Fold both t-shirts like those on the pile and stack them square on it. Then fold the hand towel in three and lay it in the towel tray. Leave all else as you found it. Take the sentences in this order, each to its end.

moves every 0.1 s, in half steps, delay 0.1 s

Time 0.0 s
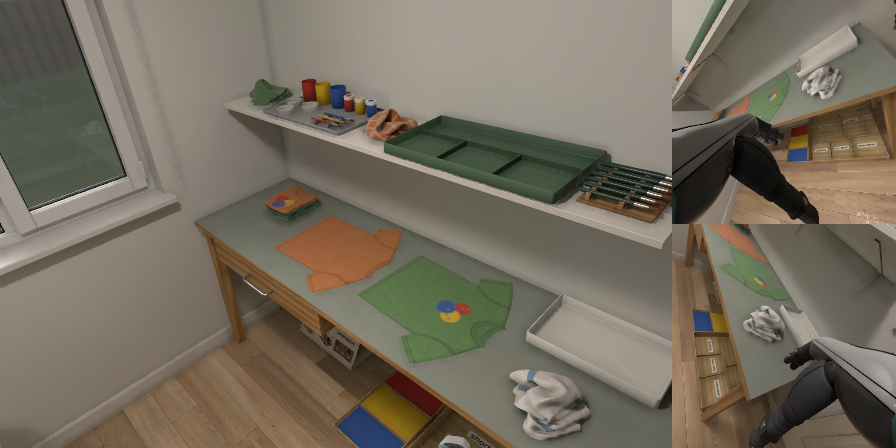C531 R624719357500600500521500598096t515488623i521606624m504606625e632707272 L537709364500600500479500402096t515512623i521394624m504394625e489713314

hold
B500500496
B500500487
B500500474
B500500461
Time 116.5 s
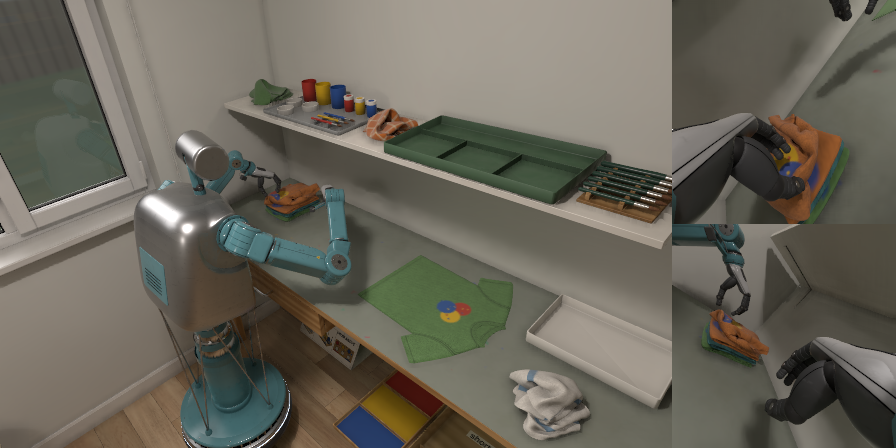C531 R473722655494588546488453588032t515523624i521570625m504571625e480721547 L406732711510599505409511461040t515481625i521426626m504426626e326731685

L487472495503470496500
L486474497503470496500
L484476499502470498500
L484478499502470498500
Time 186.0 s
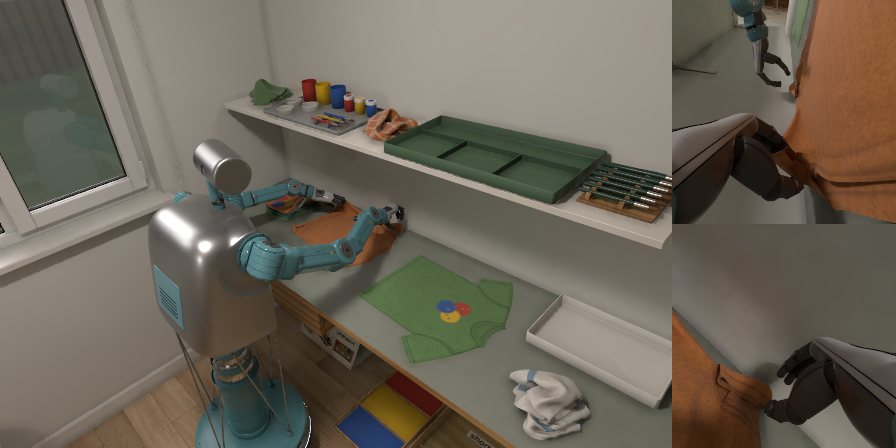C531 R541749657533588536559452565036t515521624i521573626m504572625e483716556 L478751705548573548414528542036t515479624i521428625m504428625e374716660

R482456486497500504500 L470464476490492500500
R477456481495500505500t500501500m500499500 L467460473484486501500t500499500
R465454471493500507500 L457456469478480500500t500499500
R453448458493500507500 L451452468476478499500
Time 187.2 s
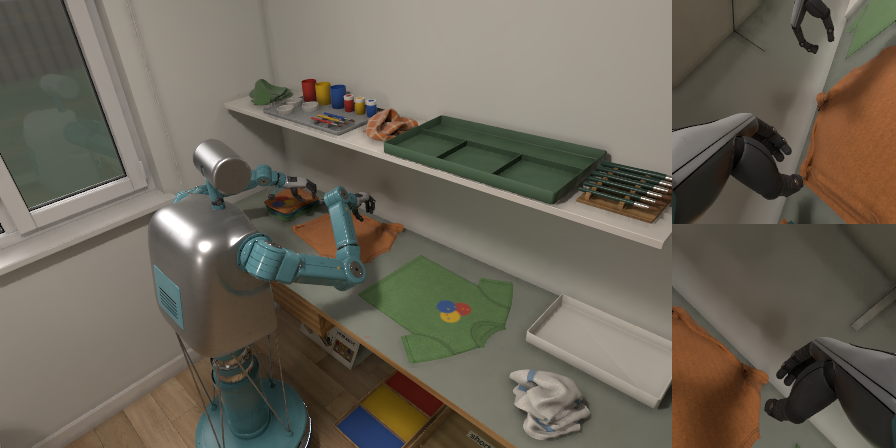C531 R509723632522595524564468570033t515523624i521570626m504571625e490724540 L450728684531590530406535492032t515477624i521430625m504430625e342708665

R441498450493500507500e500510490 L461492472480472506500t500499500i500500501
R439500449493500507500t500501500m500499500e498510491 L463490472480472506500t500500501i500499500
R438502453493500507500e493512495 L463492472482472507500t500496500i500503500m500501500
R441506456493500505500 L462494474482474507500t500499500i500501500
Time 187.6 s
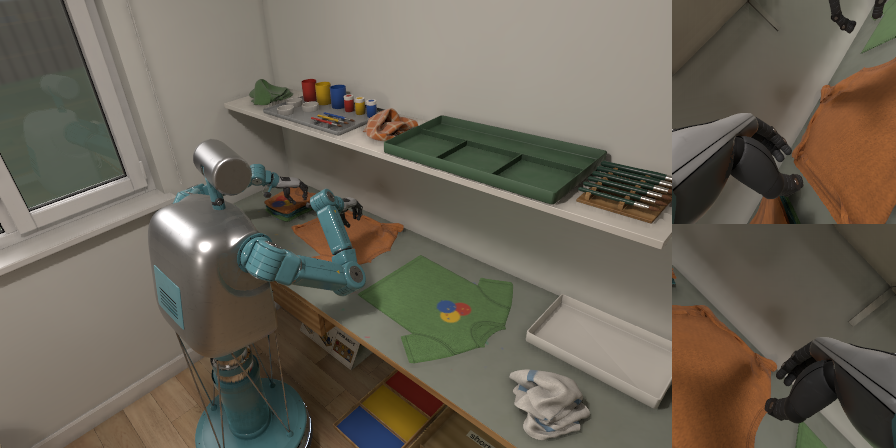C531 R495723619517597519565474572031t515524624i521570626m504570625e490726538 L440726677521595521410528466032t515477625i521430625m504430625e338707665

R452512464495502505500 L467498479485478505500
R466512475495502505500 L476500485489484504500
R482508488 L489502492493490503500
hold
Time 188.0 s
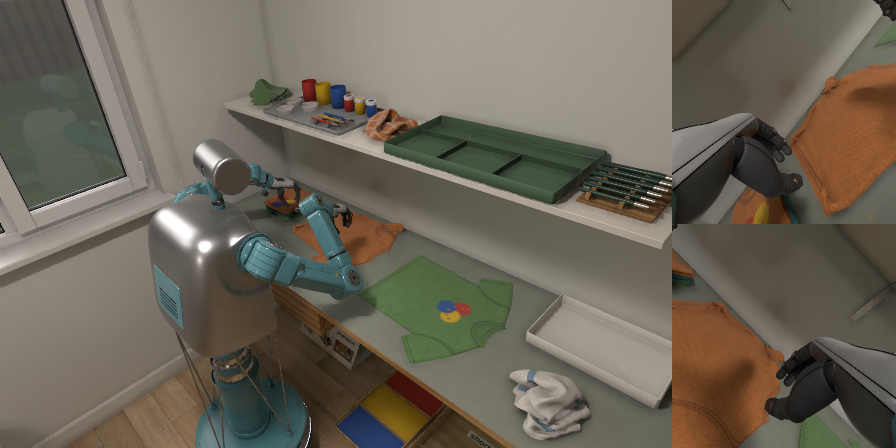C531 R486725612514598516566479572030t515524624i521570626m504569625e488729537 L433725672516598515415521451030t515475625i521431626m504431625e337706665

hold
hold
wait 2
B499501500
B500510500
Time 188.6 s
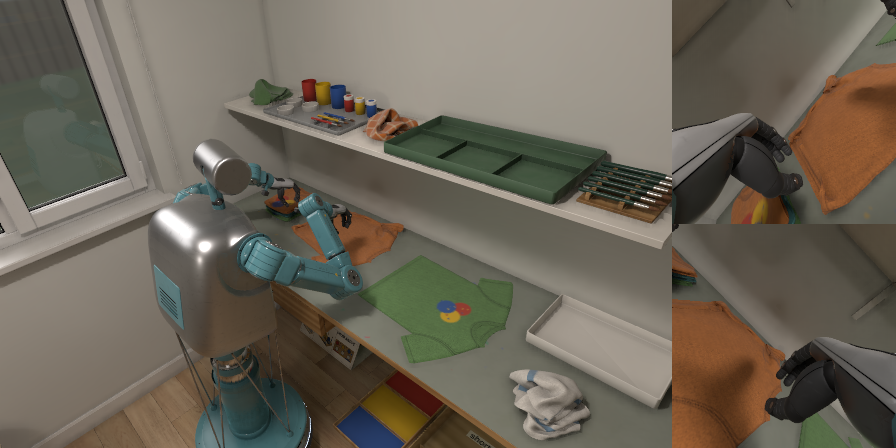C531 R485725612514598515566479572030t515524624i521570626m504569625e487730537 L433726672515598514416520450030t515475625i521431626m504431625e337706665

B500524500
B500537500
B500541500
B500534500
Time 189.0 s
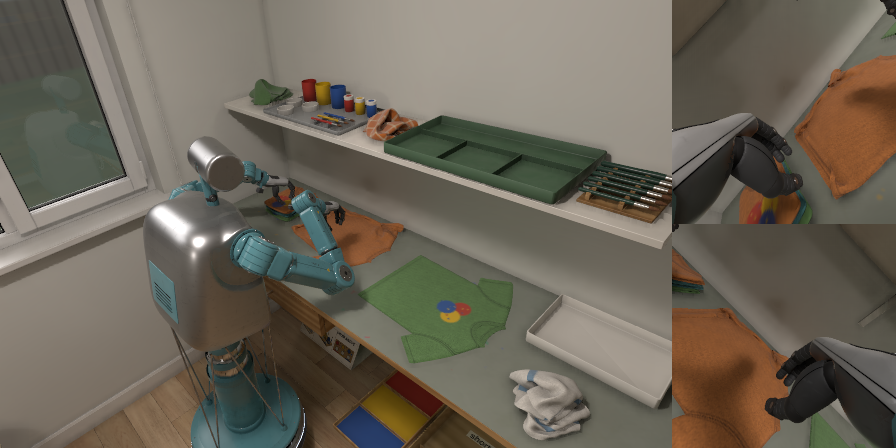C531 R477725621514598515566479572030t515524624i521570626m504569625e481730544 L425726681515598514416520450030t515475625i521431626m504431625e331706672

B500519500
L503498496
hold
hold
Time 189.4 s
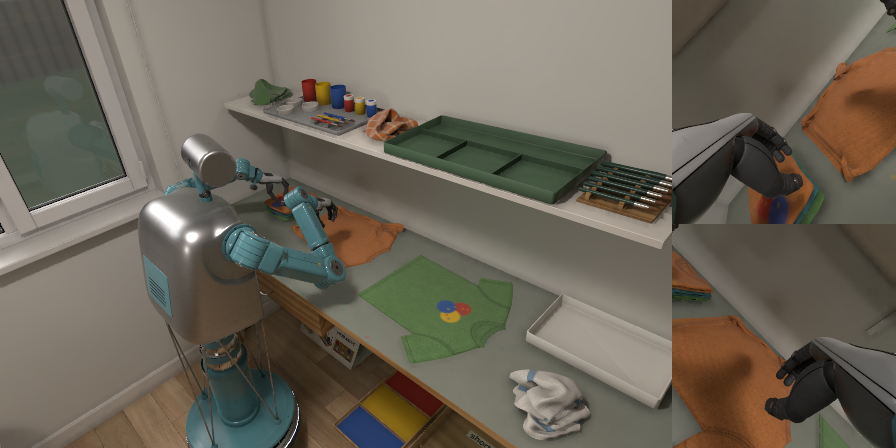C531 R472725626514598515566479572030t515524624i521570626m504569625e474730551 L420725686515598514416520450030t515476625i521431626m504431625e324706679

hold
hold
hold
hold
R500492500e489502502 L500494500
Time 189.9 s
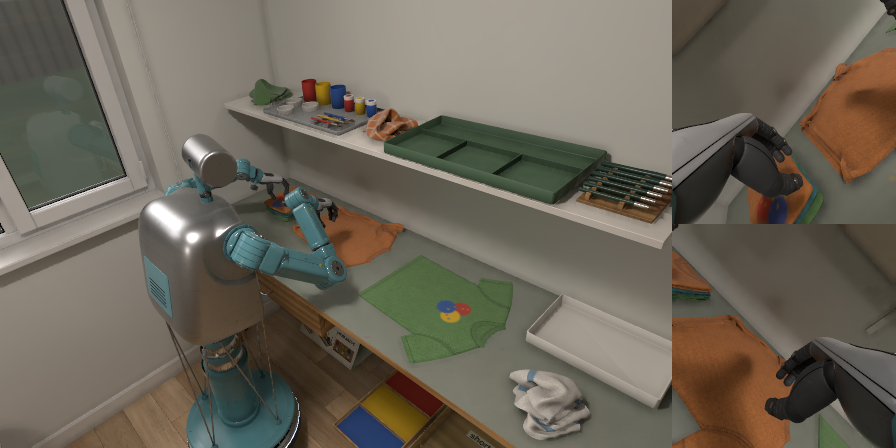C531 R472725626514598515566479572030t515524624i521570626m504569625e474730551 L420725686515598514416520450030t515476625i521431626m504431625e324706679

R498476500e473496505 L498478500e506498491
R498460500e460484506 L498460498e507492485
R498452500e456476506 L498452500e509484483
R500456500e456474504 L500452500e509478483
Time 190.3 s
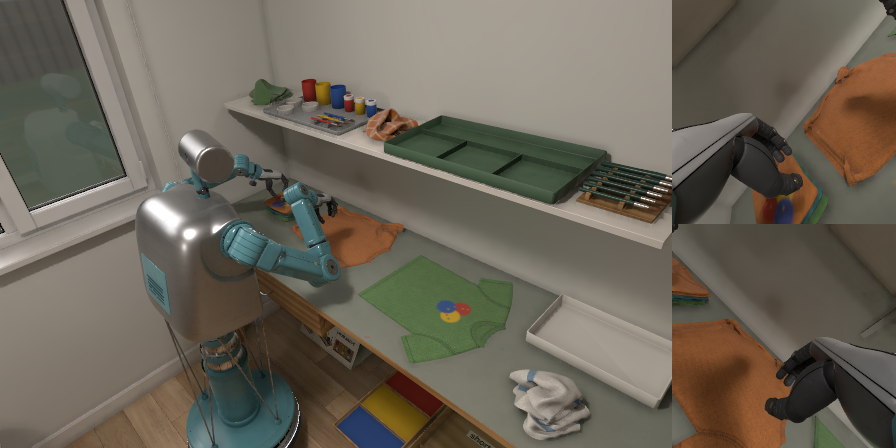C531 R472718626514598515566479572030t515524624i521570626m504569625e470728552 L420719686515598514416520450030t515476625i521431626m504431625e325705677

R502464500e459476500 L502464500e507480483
R502480500e461490503 L502480502e507494485
Re471504504 Le506506491
hold
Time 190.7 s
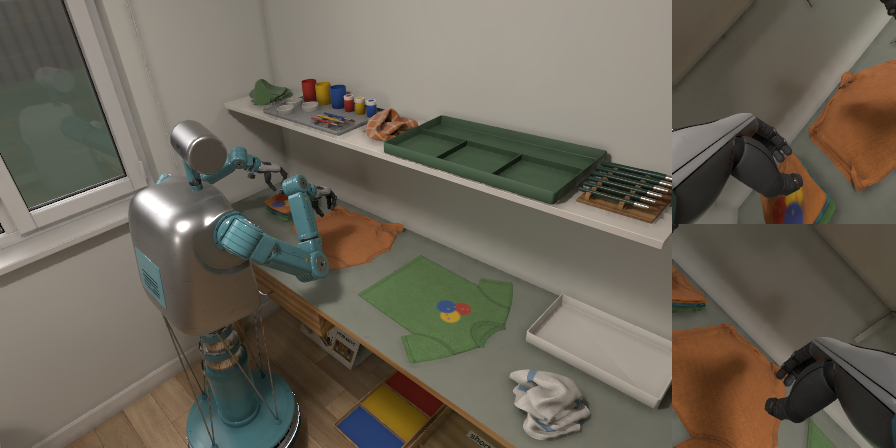C531 R472712626513598515566480572030t515524624i521570626m504569625e461723553 L420713686515598514416520450030t515476625i521431626m504431625e327701674

hold
hold
hold
R493518493500504502500i500499500e505504487 L512516492498498502500
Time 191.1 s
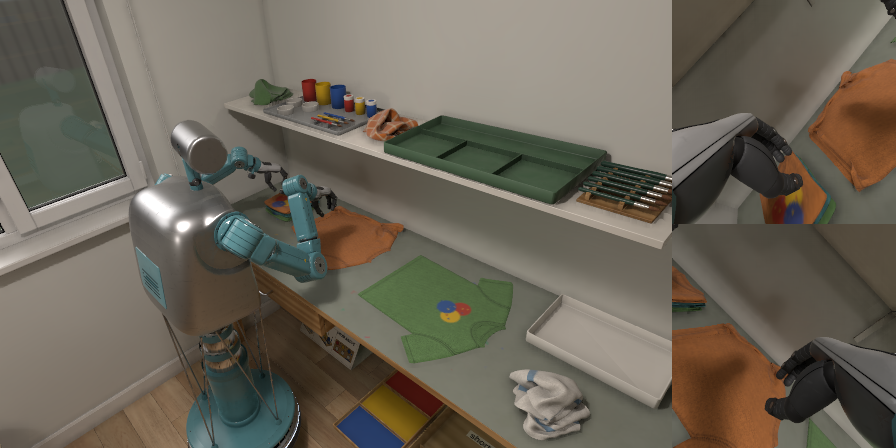C531 R472712626514598515566479572030t515524624i521570626m504569625e459724553 L420713686515598514416520450030t515476625i521431626m504431625e327702673

R487538483497510504500e512510472 L525536487495494503500
R481556474495516503500e514512462 L535556476493490505500
R475568471495518505500t500501500m500499500e510514459 L536568470493488507500
R473574472495520507500e495522462 L536576474493488507500
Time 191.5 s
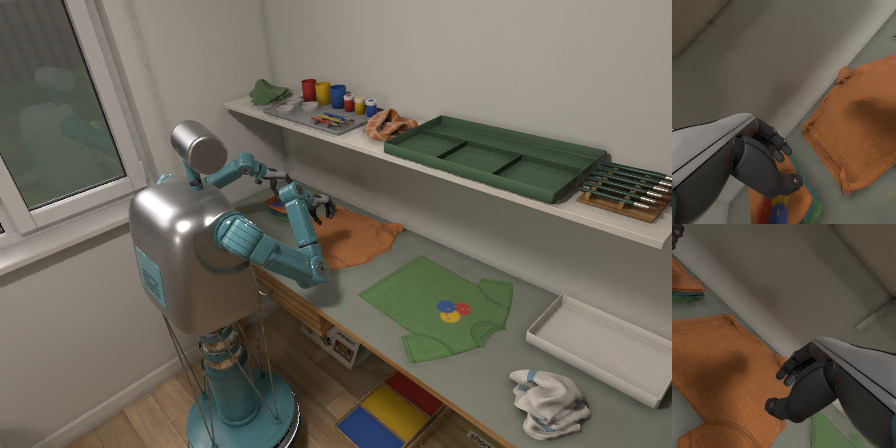C531 R469721622513598512572482567030t515524624i521569626m504569625e461726548 L426722682512599511418516445030t515476625i521431626m504431625e332706672

R476574475495520507500i500499500 L534576484493488507500
R480574478495520507500 L526574493491488506500
R482574478495520507500 L521572496491490506500
R485572483494516511500 L516572499493494507500
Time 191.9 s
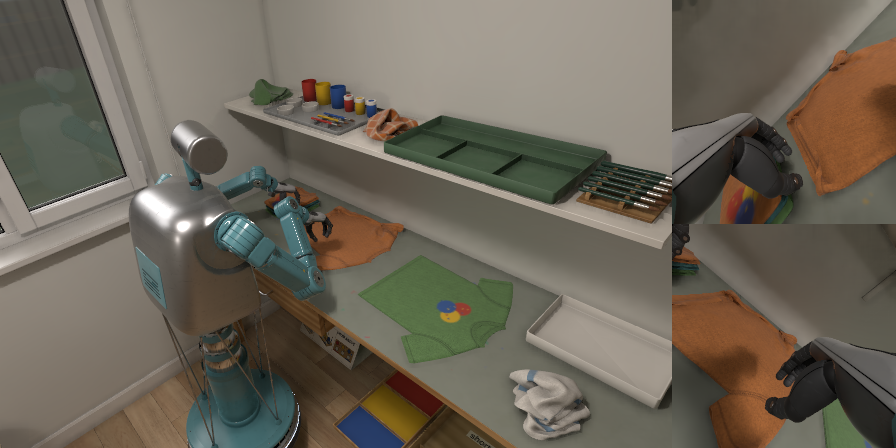C531 R464737616509599507582488556028t515525624i521568626m504568625e457731541 L432738679506600505423508437030t515476625i521431626m504431625e340714667

R488568487491512513500 L514568501495498507500
R491558492492510511500 L510556502495500507500
R493544496494506509500 L506540501495500505500
R494524499 L504522501
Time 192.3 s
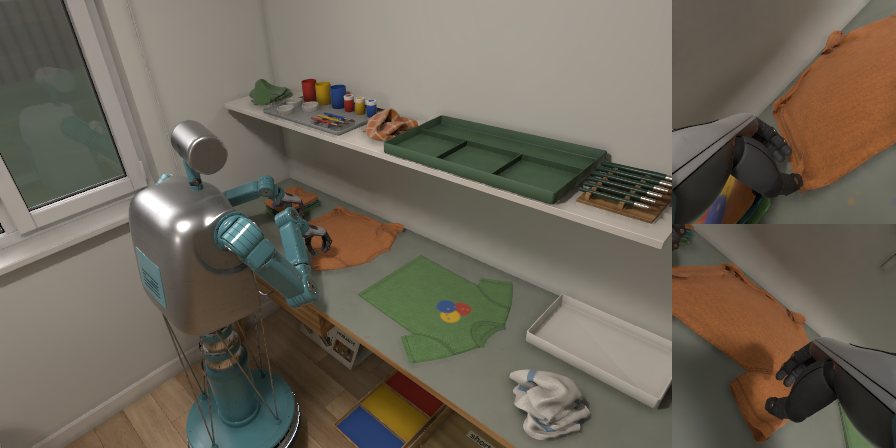C531 R462750614502600501587498549028t515525624i521568626m504568625e452736537 L434751679500600500423500436030t515476625i521431626m504431625e343718664

R498508500500502502500
hold
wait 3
R502498500
L500498502
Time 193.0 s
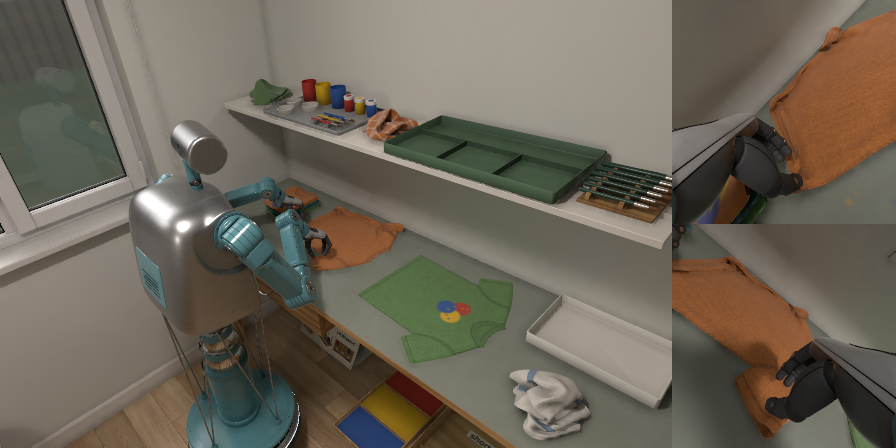C531 R461752614500600500588500548028t515525624i521568626m504568625e450736536 L435753679500600500423500436030t515476625i521431626m504431625e344719663

hold
hold
hold
R501512496e506500489 L502514500
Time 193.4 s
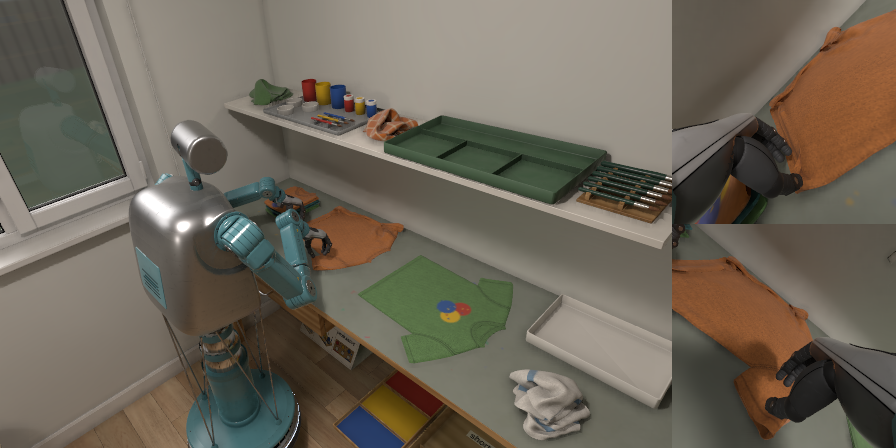C531 R461752614500600500588500548028t515525624i521568626m504568625e450736537 L434752679500600500423500436030t515476625i521431626m504431625e344718663

R500524492 L502526500
R500530490 L500532498
R500528490 L500530500
R499518494 L500520500
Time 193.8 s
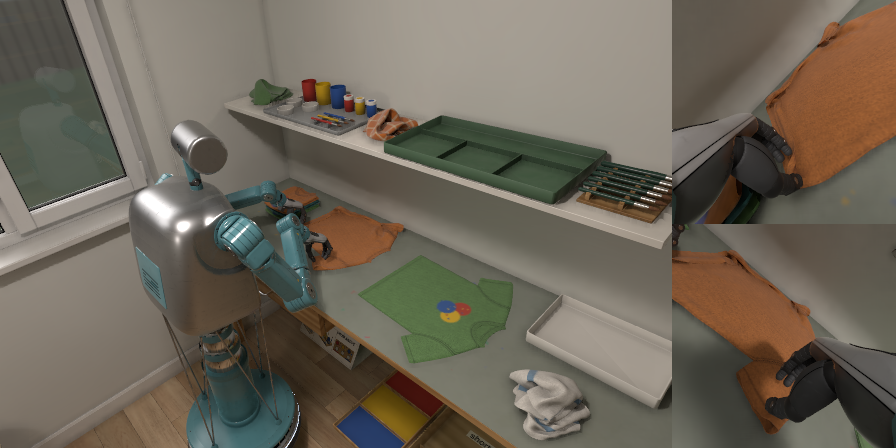C531 R461757612500600500588500548028t515525624i521568626m504568625e451737534 L435758679500600500423500436030t515476625i521431626m504431625e344720662

hold
hold
hold
R500504500 L500504500
R500512500 L500512500
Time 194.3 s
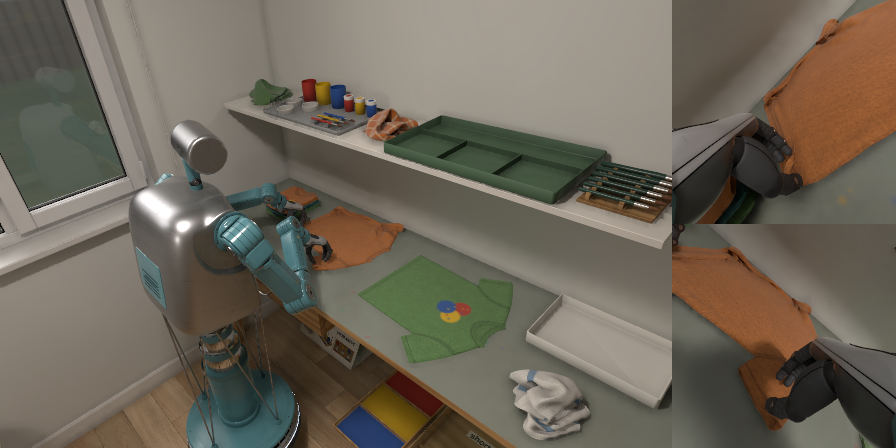C531 R461759612500600500588500548028t515525624i521568626m504568625e450737532 L435759679500600500423500436030t515476625i521431626m504431625e343720662

R500514500 L500516500
R502510500 L500514500
R502508500 L500510500
R500508500 L498510500
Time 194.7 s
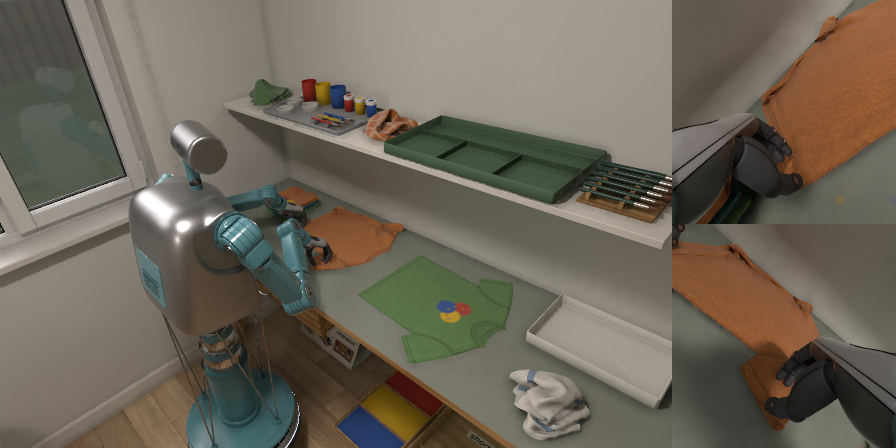C531 R461761612500600500588500548028t515525624i521568626m504568625e450738531 L435761679500600500423500436029t515476625i521431625m504431625e343721661

R500508500 Li500499500
R500508500 L498508500
Rt500501500
R500508500 Li500499500
Ri501501499 Li500498500
hold
Lt500501500
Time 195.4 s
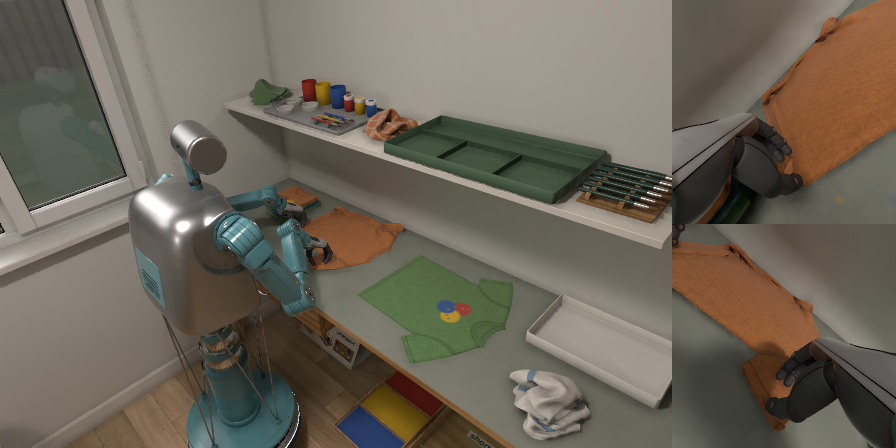C531 R461761612500600501588500548028t515525624i521568625m504568625e450738531 L435762679501600500423501436030t515476625i521431625m504431625e343721661

Rt500503500i500499500m500498500 Lt500498500i500500501m500502500
R502508500t500506499 L500508500t500495499i500501500m500501500
Rt502518495i499490498m500494498 L502508502t501483495i499508498m500505498
R504506503t503532488i499481494m501490496 L502508502t503470490i499518495m500510497
R506504503t505537483i499477491m501487495 L502508502t504465483i499524491m500513495
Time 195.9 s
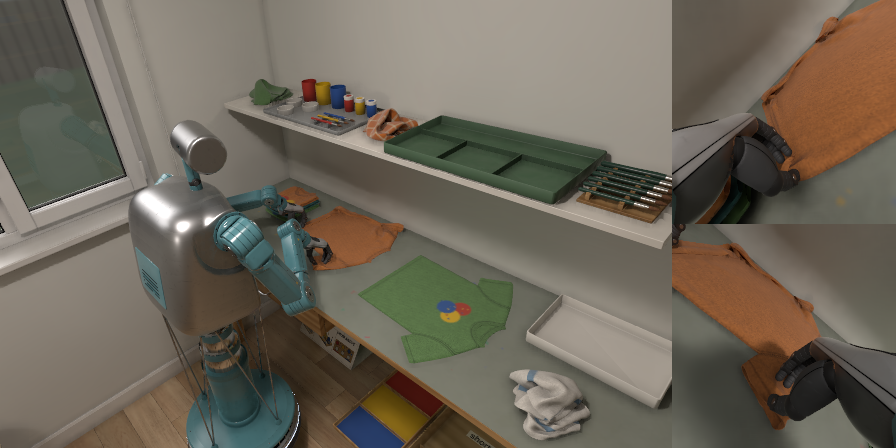C531 R462762612500600500588500548013t516535622i521562624m504564624e450738531 L435762680501600500423501436015t516464622i521435624m504435624e343721661

R502502502t503525487i499483492m500489496 Lt503475487i500520492m500510496
R502502500i499483493m500493498 L500506500t503478488i500519492m500507498
R504504503t503522488i499481492m500494498 L502506502i499520492
R504506503i498480492m500493498 L504506501t502478488i497521492m501505499
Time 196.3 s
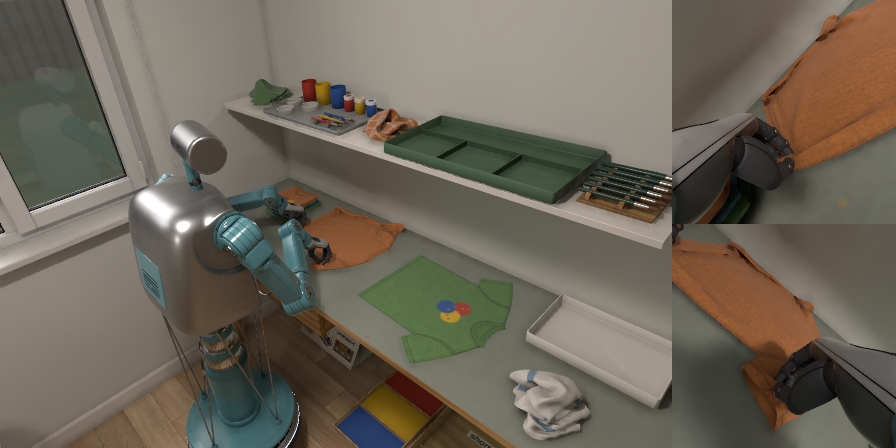C531 R462762612500600500588500548000t517547618i523557622m504555621e450738531 L435762680501600500424501436000t517453619i524440623m504445621e344721661

R504506503t503523487m500492498 L504508501t503477487i496521491m501506498
Rt502524487i492486494m501491498 L504508501t503475487i496522491m501507498
R504506503t502525486i492486493m501491497 Lt503474485i495522490m500507497
R504508503t503526485i492484493m501491496 L501510504i498524489m500508497
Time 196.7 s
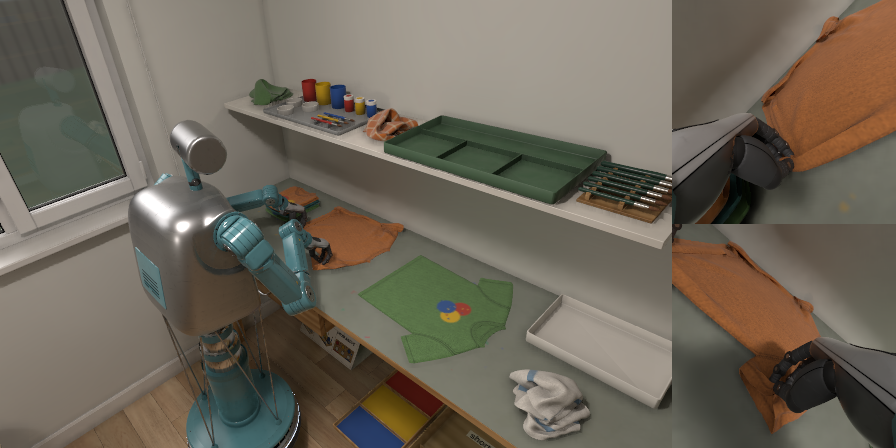C531 R463762612500600501588499548000t518548620i528552622m504553623e450737531 L436762680501600500423501436000t516453620i519440624m505446622e344721661

Rt503527484 Lt505473485
Rt503527484i494482491m500490496 L502508502t504473484i499525488
R504508499i498479489 Lm501508496
Ri499478489 Lt504472484i499526488m501509496
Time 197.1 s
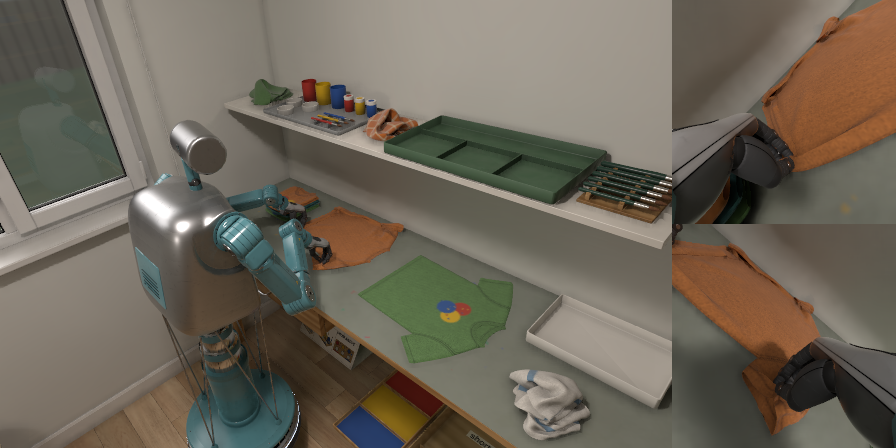C531 R463762613500600501588499548000t514548620i521554624m504554623e450737531 L436762681501600500423501436000t516453620i521440625m504446623e345721661

L500508500500500502500
Rt506528483
Ri498478488m502489495 Lm500510495
Li498527487
Lt504471483
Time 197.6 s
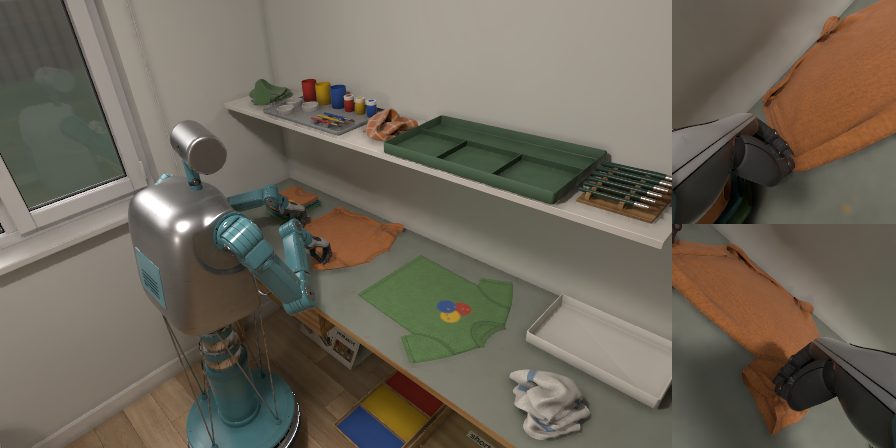C531 R463762613500600501588499548000t515548620i522553624m505553624e450737531 L436762681501600500423501436000t517453621i522440625m504447623e345721661

R502508500
Rm499488494 L500510502
Lt504471482i499528487m501510495
hold
hold
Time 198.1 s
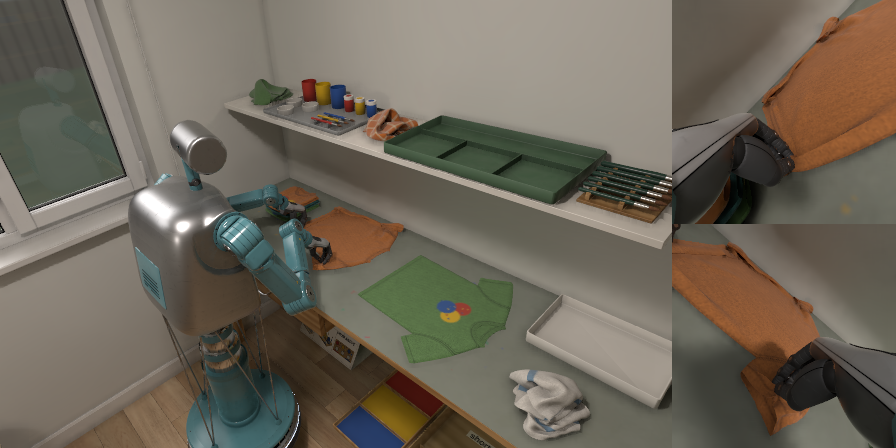C531 R463762613500600501588499548000t515548620i522553624m504553624e450737531 L436762681501600500423501436000t516453621i521440625m504447623e345721661

Lt504470482
hold
Lm500511494
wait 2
R500498498 L498504500i499528486
R500488498 L496498497
R499480496 L495492495t504469481
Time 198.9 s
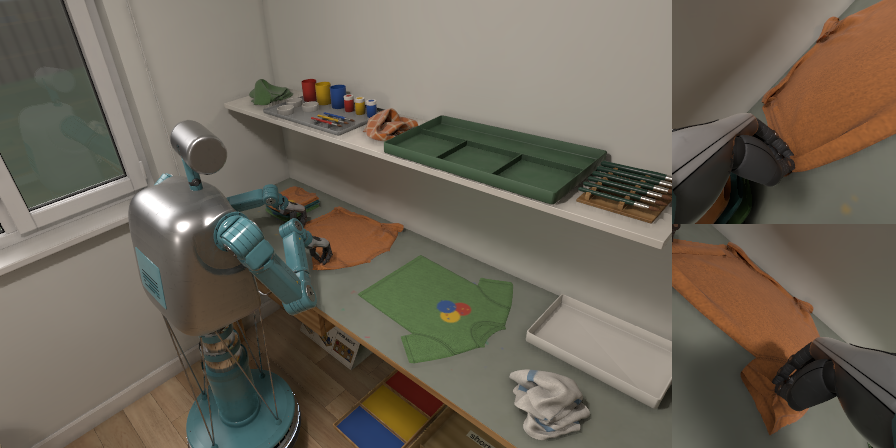C531 R463761613500600500588500548000t515548620i522553624m503553624e450737531 L436761681500600500423500436000t516454621i521441626m504448623e345721661

R496476491 L492486490
R492484488500498500500 L490488488
R491496486500496498500 L489494484500498500500
R489500482500494498500 L486498479502498498500
